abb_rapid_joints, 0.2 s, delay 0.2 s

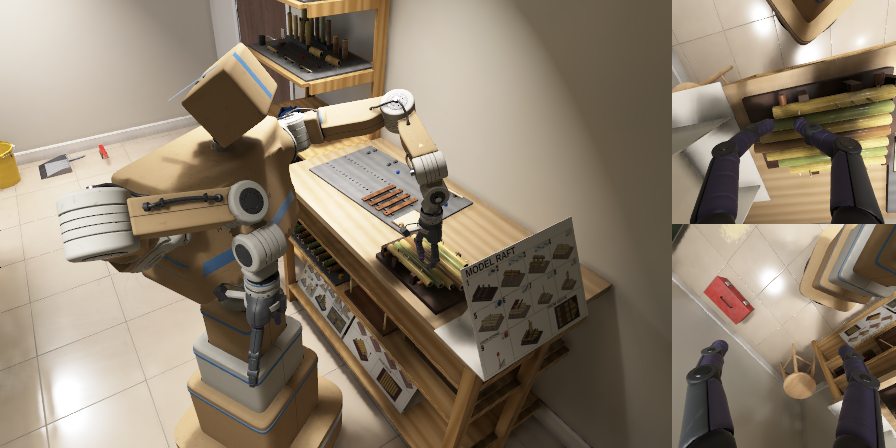R joints 145 34 -123 121 -73 37 60, 323 -278 306, 0 -7 -100, -32 95 -6, 126, tips 0 -74 146, 0 74 147. L joints 110 30 -126 88 -63 16 108, 448 295 134, 3 -1 -100, -78 63 -3, 21, tips 0 19 146, 0 -19 146. Torso joints 526. Base. Camera 702 -695 1010, -39 70 -60, 87 49 1
T_ROB_R: MoveAbsJ [145.3,33.9,-122.8,121.3,-72.9,36.9,60.3], vmax, fine, tool0;
T_ROB_R: g_MoveTo 126.1;
T_ROB_R: Set_thumb [0.0,-74.4,146.1];
T_ROB_R: Set_index [0.0,73.7,146.7];
T_ROB_L: MoveAbsJ [110.1,30.5,-125.7,88.4,-63.1,15.9,108.0], vmax, fine, tool0;
T_ROB_L: g_MoveTo 21.2;
T_ROB_L: Set_thumb [0.0,19.2,145.9];
T_ROB_L: Set_index [0.0,-18.6,146.5];
Set_torso [526.4];
Set_base [0.0,0.0,0.0];

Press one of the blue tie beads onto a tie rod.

T_ROB_R: MoveAbsJ [145.3,33.9,-122.7,121.4,-73.1,36.9,60.3], vmax, fine, tool0;
T_ROB_R: Set_index [0.0,73.6,146.8];
T_ROB_L: MoveAbsJ [110.9,35.5,-126.0,90.5,-63.5,7.5,80.8], vmax, fine, tool0;
T_ROB_L: g_MoveTo 21.6;
T_ROB_L: Set_thumb [0.0,19.3,145.9];
T_ROB_L: Set_index [0.0,-18.1,146.4];
Set_base [0.1,-0.1,0.0];
